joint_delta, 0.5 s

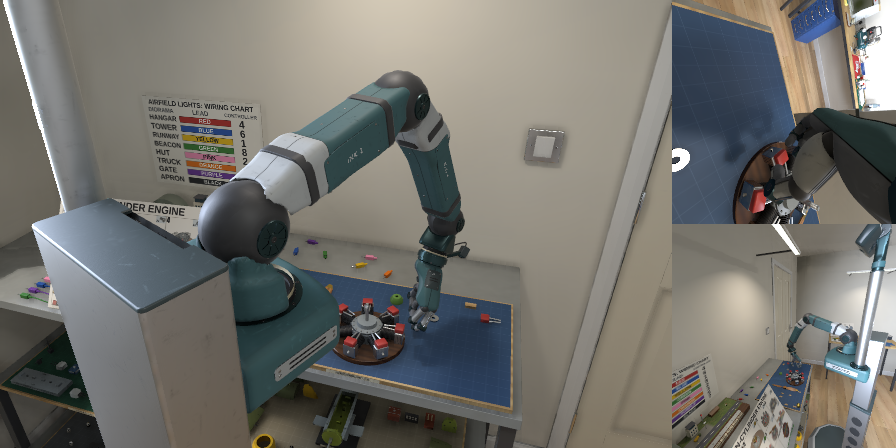R joints 0 67 84 58 129, 503 15 83, -7 47 -88, -74 -62 -27, 21, tips 17 22 106, 17 72 108, 6 44 74. Torso joints 838. Base. Camera -278 -458 794, 66 59 -47, 66 -75 -1

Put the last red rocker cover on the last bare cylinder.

R549479534297075499t500500500i500500500m500500500 B500500500
